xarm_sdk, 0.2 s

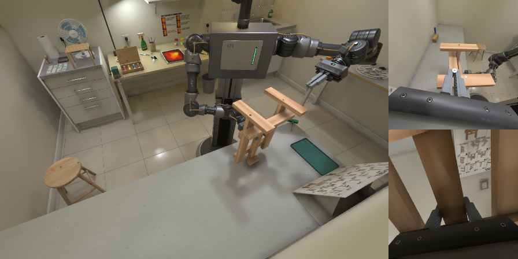R 480 116 251, 83 56 1, -56 83 0, 48. L 445 262 550, 39 -77 -50, -91 -39 -11, 6. Base. Camera 1135 -186 975, -69 -6 -73, -7 100 -2
right.set_servo_cartesian([480.0, 115.5, 251.0, 2.1, 89.2, 36.1])
right.set_gripper_position(368)
left.set_servo_cartesian([445.0, 262.3, 549.7, -167.4, -58.9, -77.5])
left.set_gripper_position(43)
base.move(0.0, 0.0, 0.0)

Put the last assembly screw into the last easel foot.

right.set_servo_cartesian([480.0, 115.2, 246.1, -35.1, 89.8, -1.2])
right.set_gripper_position(292)
left.set_servo_cartesian([466.3, 203.5, 541.0, -170.4, -59.4, -72.9])
left.set_gripper_position(3)
base.move(-0.1, 0.0, 0.0)
